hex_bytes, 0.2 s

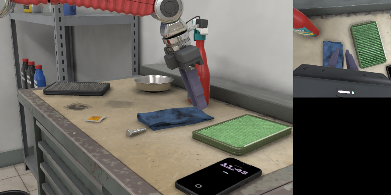R 142 260 899, 35 93 11, 30 0 -95, 28. Camera 1216, 0 26 96, 100 0 0

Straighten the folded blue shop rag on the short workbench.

8207FC81380480A815C75
